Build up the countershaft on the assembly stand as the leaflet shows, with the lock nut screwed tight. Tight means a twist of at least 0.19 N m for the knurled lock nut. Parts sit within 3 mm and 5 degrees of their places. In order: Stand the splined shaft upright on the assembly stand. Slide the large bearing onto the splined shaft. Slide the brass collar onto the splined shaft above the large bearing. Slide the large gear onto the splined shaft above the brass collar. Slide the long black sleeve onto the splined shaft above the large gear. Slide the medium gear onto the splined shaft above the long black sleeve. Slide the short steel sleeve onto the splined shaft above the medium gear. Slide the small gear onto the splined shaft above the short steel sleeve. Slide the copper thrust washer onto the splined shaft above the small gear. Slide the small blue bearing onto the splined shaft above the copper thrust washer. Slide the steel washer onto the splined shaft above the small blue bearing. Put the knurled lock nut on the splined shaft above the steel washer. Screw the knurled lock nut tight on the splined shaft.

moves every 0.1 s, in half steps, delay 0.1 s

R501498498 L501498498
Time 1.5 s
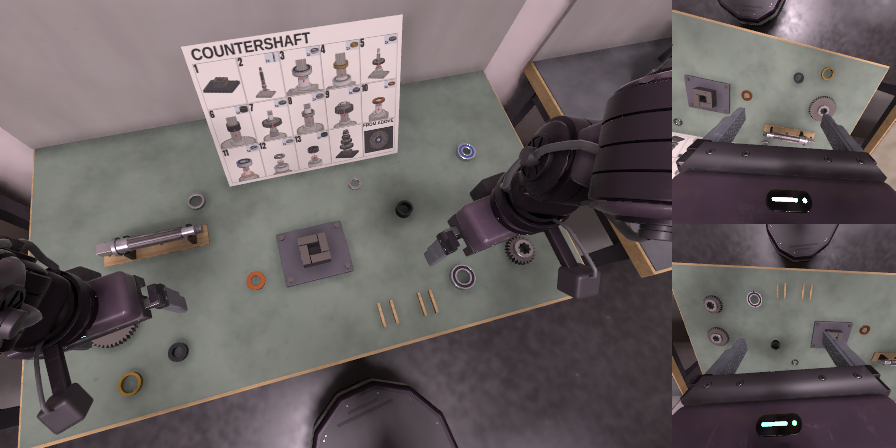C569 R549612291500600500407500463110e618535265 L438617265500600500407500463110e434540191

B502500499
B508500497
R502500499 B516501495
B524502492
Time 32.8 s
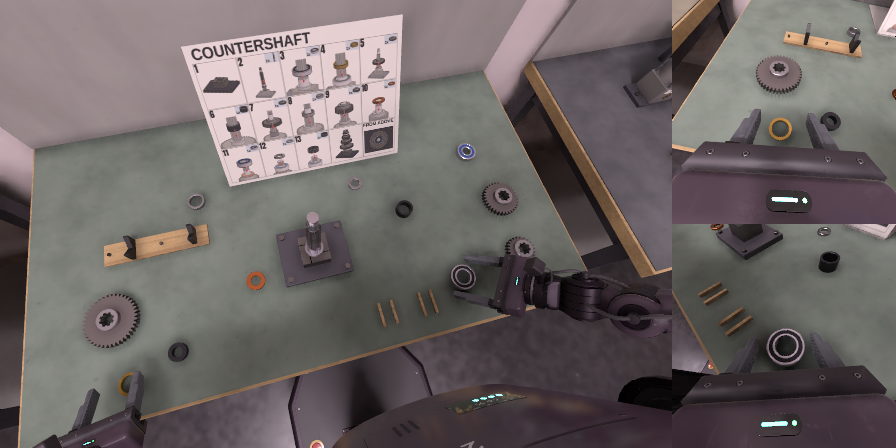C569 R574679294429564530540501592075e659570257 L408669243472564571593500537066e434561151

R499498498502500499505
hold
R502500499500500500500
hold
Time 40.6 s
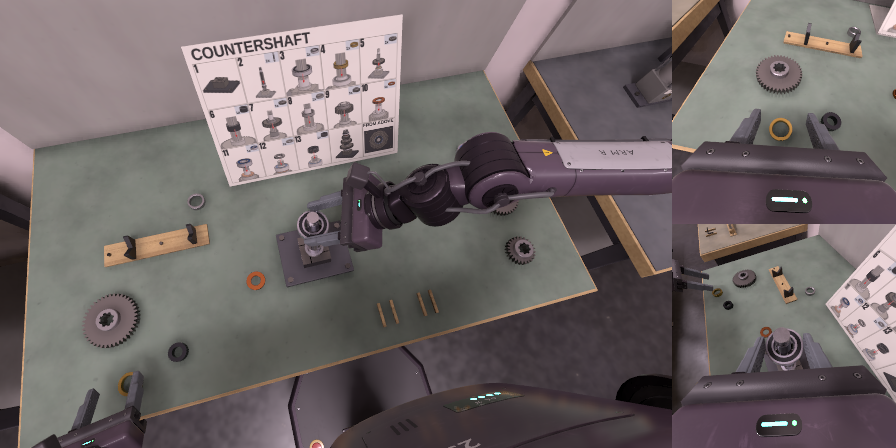C569 R492637307423563504506501600054e621583306 L407669243472564571593500537066e434561151

R503512497
R503508497
hold
R502498499
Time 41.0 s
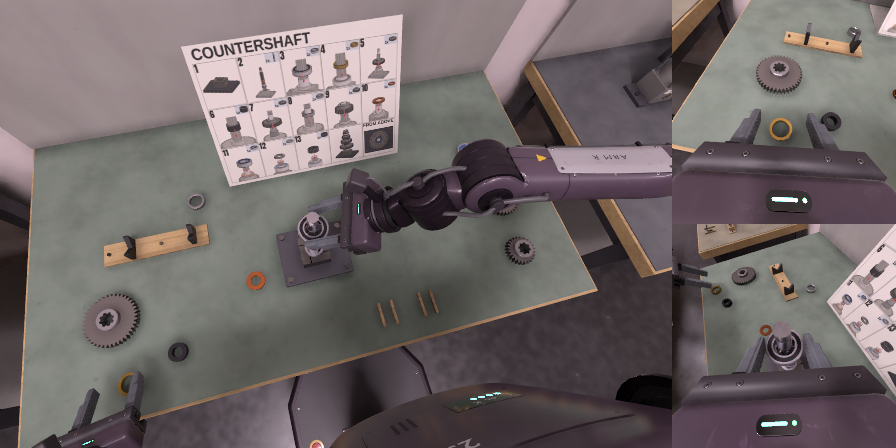C569 R492639307423563504506501600054e621584306 L407669243472564571593500537066e434561151

R502498499
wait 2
R502504499
R500510500e495498504
R500516500
R502520499
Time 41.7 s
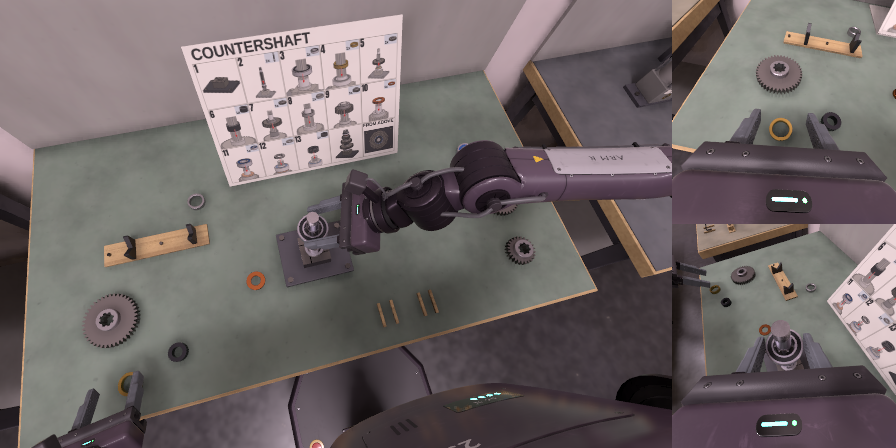C569 R492641307423563504506501600054e620584306 L407669243472564571593500537066e434561151

R501526498
R501532498
R501534498
R503534497
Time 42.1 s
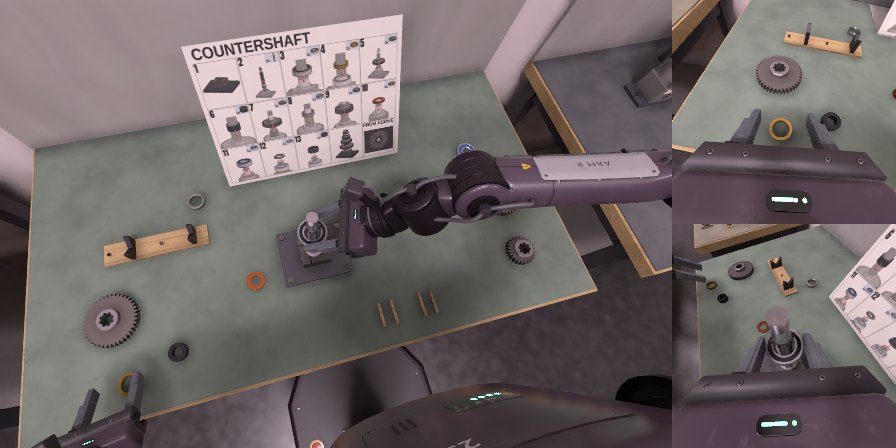C569 R492648307423563504506501600054e619588306 L407669243472564571593500537066e434561151

R503534497
R503534497
R502532499
R502532499
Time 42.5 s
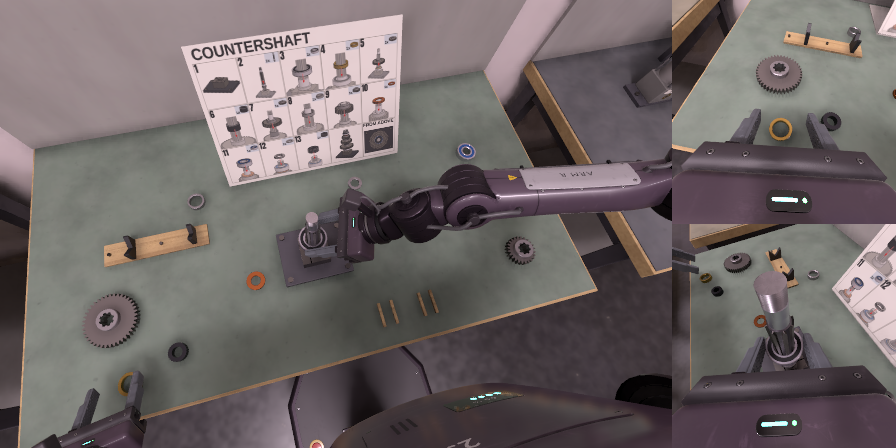C569 R492656307423563504506501600054e618591305 L407669243472564571593500537066e434561151

R502524499
R504518499
R504508499
hold
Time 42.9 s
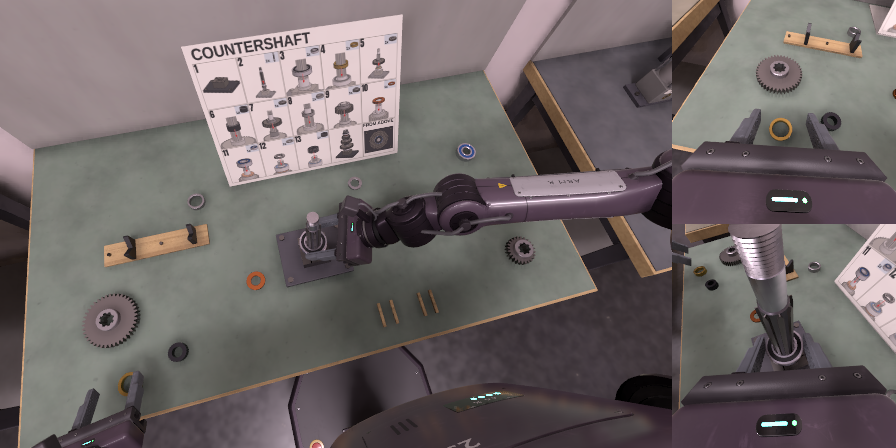C569 R492661307423563504506501600054e618593304 L407669243472564571593500537066e434561151

hold
R504500499502500499500
hold
R504502499
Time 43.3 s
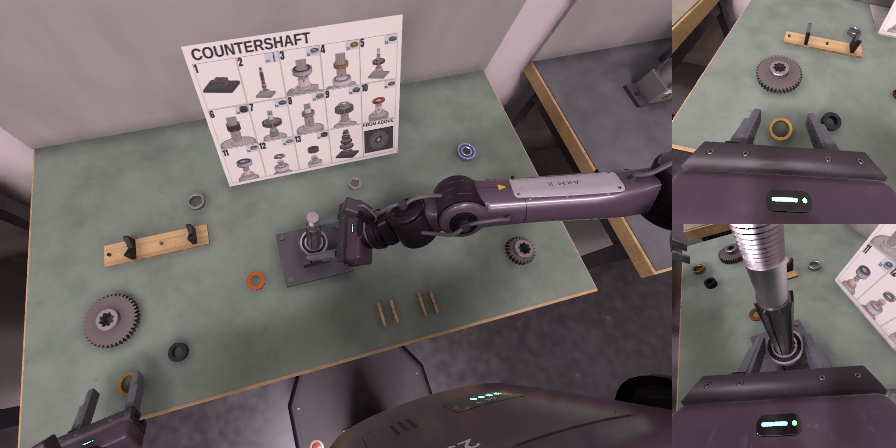C569 R492661307423564504506501600054e618593304 L407669243472564571593500537066e434561151

R504504499
R504506501
R504506501
R504506501
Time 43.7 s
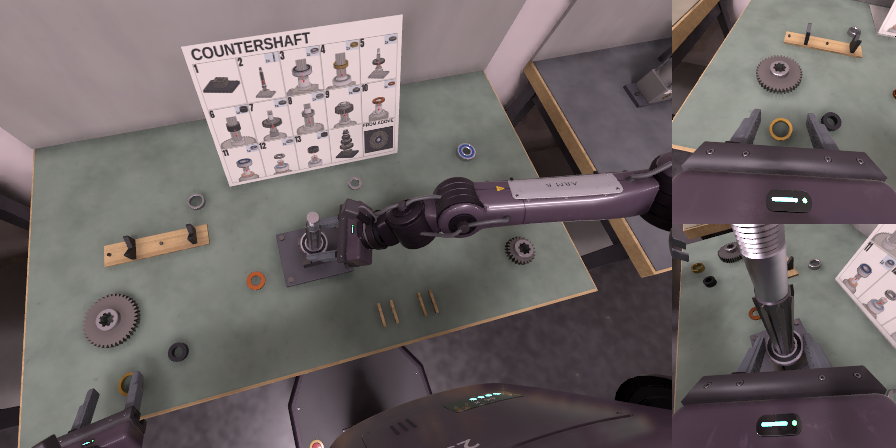C569 R492663307423563504506501600054e618594304 L407669243472564571593500537066e434561151

R502504501
hold
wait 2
R504500501
R504502499
